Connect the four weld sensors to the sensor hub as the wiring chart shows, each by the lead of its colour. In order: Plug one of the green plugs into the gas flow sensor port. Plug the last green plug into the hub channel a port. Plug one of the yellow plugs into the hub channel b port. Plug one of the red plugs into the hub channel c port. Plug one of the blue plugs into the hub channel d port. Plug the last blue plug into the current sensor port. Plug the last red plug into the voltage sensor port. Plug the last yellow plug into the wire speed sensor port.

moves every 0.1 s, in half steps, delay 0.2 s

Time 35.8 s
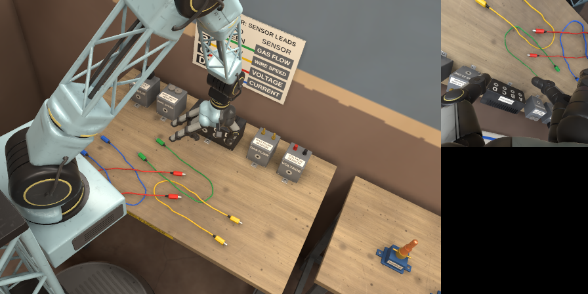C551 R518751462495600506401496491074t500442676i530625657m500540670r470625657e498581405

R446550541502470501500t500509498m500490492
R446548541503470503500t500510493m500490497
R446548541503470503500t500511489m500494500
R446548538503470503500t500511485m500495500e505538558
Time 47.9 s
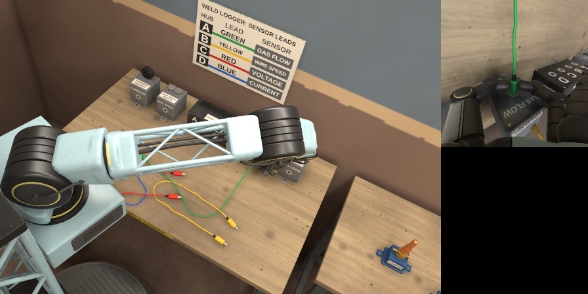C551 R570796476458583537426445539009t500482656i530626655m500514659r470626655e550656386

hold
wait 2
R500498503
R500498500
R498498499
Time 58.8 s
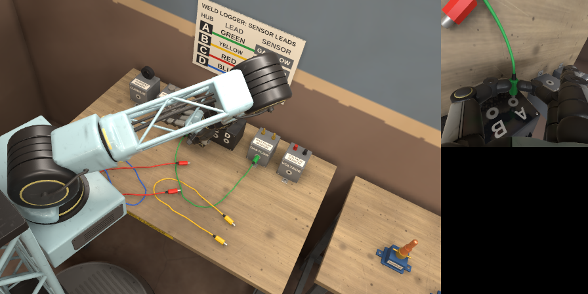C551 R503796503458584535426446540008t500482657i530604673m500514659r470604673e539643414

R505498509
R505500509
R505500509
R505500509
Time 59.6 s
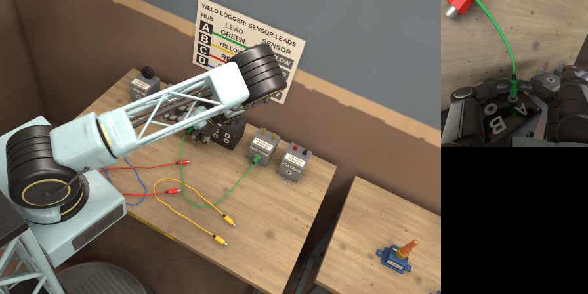C551 R505796506455584531426446541008t500482657i530604673m500514659r470604673e538644418

R509500518497504500500i500507495
R510500519r500507495
R511500522
R498500499500502500500
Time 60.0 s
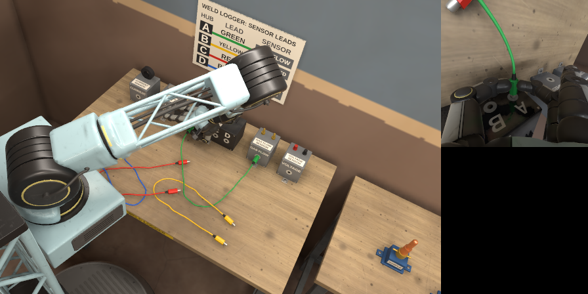C551 R505796507455584531425446537008t500482657i530605672m500514659r470603673e538645418

R497500497
Ri500507495
hold
hold
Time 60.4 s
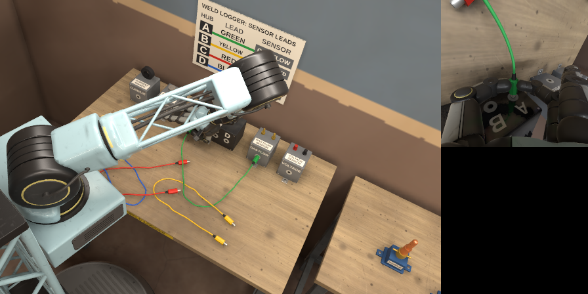C551 R505796507454583531424445536008t500482657i530606672m500513659r470603673e539646417

Ri500507495
Ri500507495
R500500500
hold
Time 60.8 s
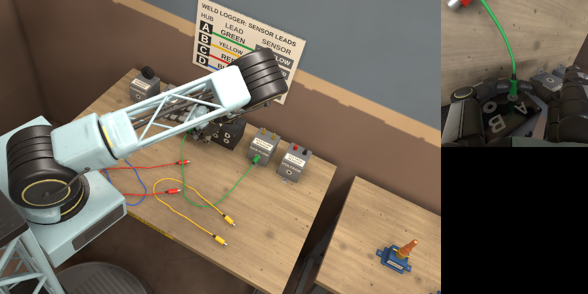C551 R505796507454583531425445537008t500482657i530609670m500513659r470604673e539645417

R498500499
hold
Ri500507495r500507495
hold
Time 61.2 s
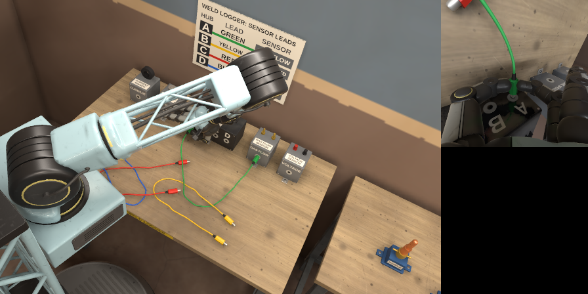C551 R505796507455583531425445537008t500482657i530612667m500513659r470604673e539645417

Ri500506495
Ri500508493
R498500496i500508492
R494500488
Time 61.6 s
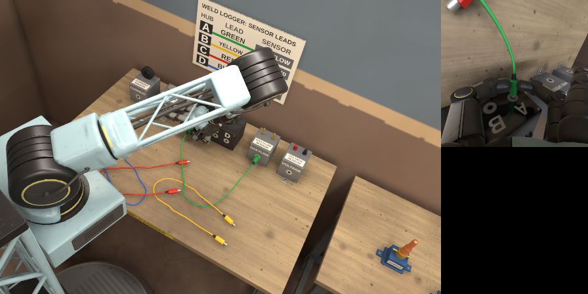C551 R505796507455583531425445538008t500482657i530618663m500513659r470604673e538645417

R493498484
R491498482r500507495
R493500487i500501500
R495500493i500500501
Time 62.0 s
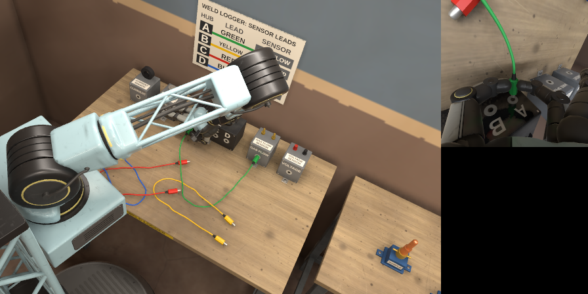C551 R504796504455584531425445538008t500482657i530625656m500513659r470604673e539644416

Ri500500501r500507495
hold
Rr500507495
hold
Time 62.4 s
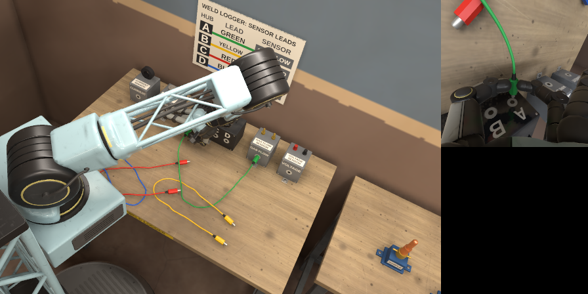C551 R503796503455584531425446538008t500482657i530626656m500513659r470606671e539644415

hold
R502500501497502500500
R503500505496504502500
R504498508
R504498508499502502500
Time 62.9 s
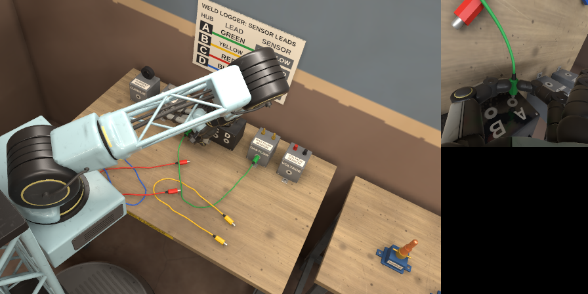C551 R503796503455584530426446539008t500482657i530625657m500513659r470608670e538644416

R505498509
R505500509
R505500509
R505500509
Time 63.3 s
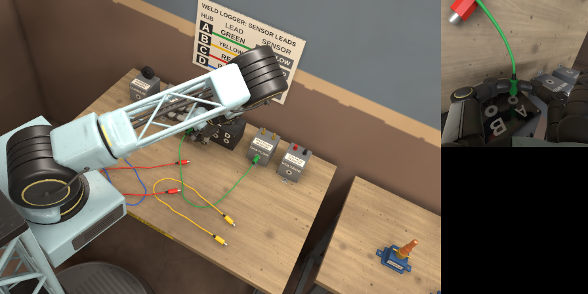C551 R504796505454584530427445541008t500482657i530625657m500513659r470608670e538644417

R505500509i500502498r500507495
R507500511
R507500513
R507498516
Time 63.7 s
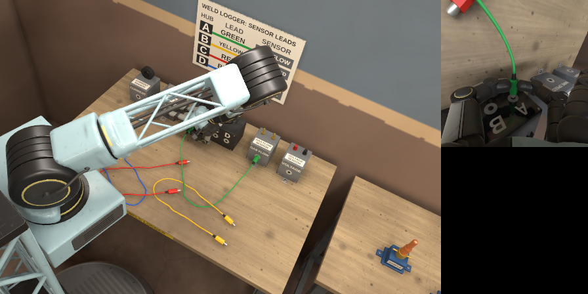C551 R505796507454584530426445539008t500482657i530625657m500513659r470608670e538645418

R509498518r500507495
R509498520
R500500500500502500500
hold
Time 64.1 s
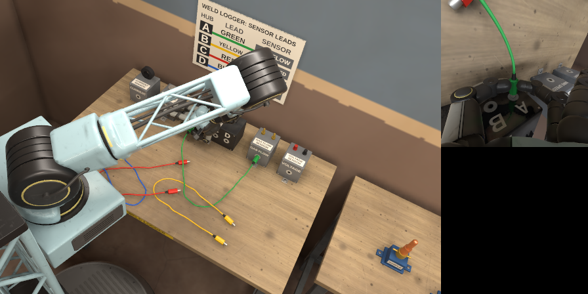C551 R506796507454583530425445537008t500482657i530625657m500514659r470609670e538646418

R495500493497502500500r500506495
R498500499r500506495
R500500500497502500500r500506495
R500500500r500506495
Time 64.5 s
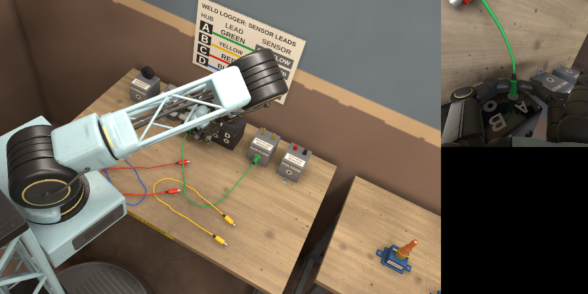C551 R505796507454583530425445537008t500482657i530625657m500513659r470617664e538646418

Rr500506494
R498500499r500505495
R500500497
R500500497
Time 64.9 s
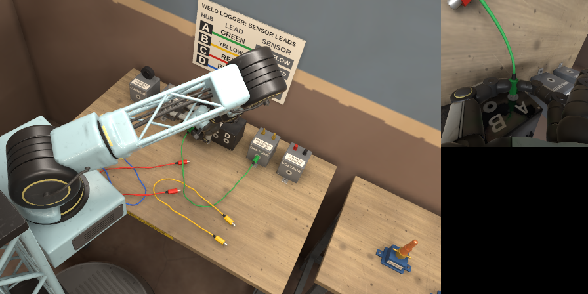C551 R505796507454584530425445538008t500482657i530625657m500513659r470622659e538645418

R500500497
hold
hold
R498500499
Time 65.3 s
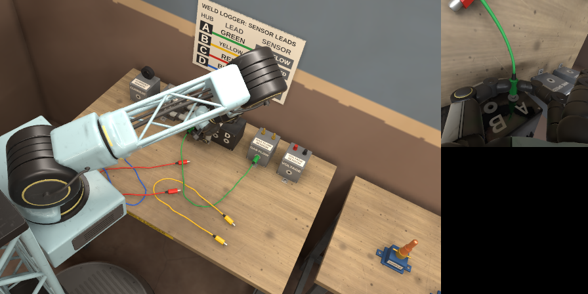C551 R505796507454584530425445538008t500482657i530625657m500513659r470622660e538645418

R495500493
R493500487
R491498482
R491498482
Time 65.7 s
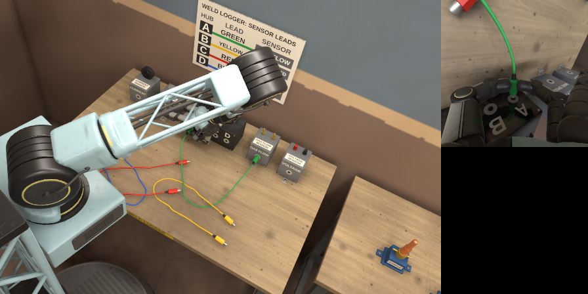C551 R504796505454584530425446538008t500482657i530625657m500513659r470622660e538645417

hold
R498500496
hold
R500500500
